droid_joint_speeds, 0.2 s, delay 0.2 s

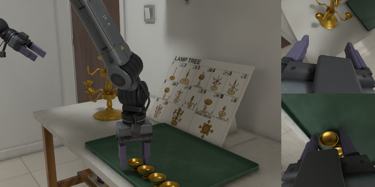R joints -44 1 22 70 -18 -28 -44, -53 -366 29, 0 0 -100, 60 -80 -1, 57. L joints 7 67 -62 99 -16 20 24, 309 238 275, 24 -77 -59, -95 -30 0, 94. Torso joints 781. Base. Camera -828 -702 450, 90 36 -25, 37 -93 -2

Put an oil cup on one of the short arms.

[0.01, 0.01, 0.01, -0.01, -0.01, -0.01, 0.01, 0.39, 0.00, 0.00, 0.00, 0.00, 0.00, 0.00, 0.00, 0.00, 0.000, 0.000, 0.000, 0.00]
